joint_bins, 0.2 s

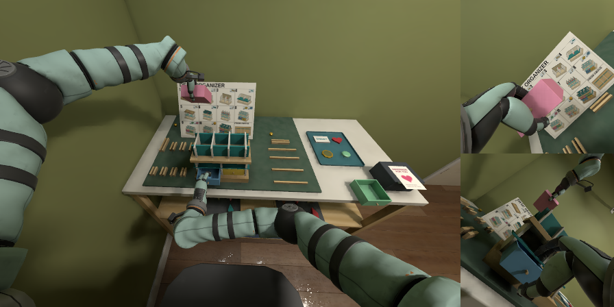R joints 55 -5 -87 76 103 130 -126, 442 114 881, 68 -12 -72, 71 -10 69, 58, tips 13 4 104, 18 75 106, 3 75 105. L joints 104 48 -92 67 -119 64 -148, 687 170 1123, 9 1 -100, -100 0 -9, 10, tips 13 -27 104, 18 -49 105, 4 -50 103. Torso joints 286. Base. Camera 119 5 1414, 68 3 -73, 4 -100 0

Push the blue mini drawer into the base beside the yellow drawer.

126 138 117 145 121 132 128 168 128 132 128 128 126 128 128 125 128 128 128 128 128 128 128 128 0 128 128 128 128 128 128 128 128 128 128 128 128 128
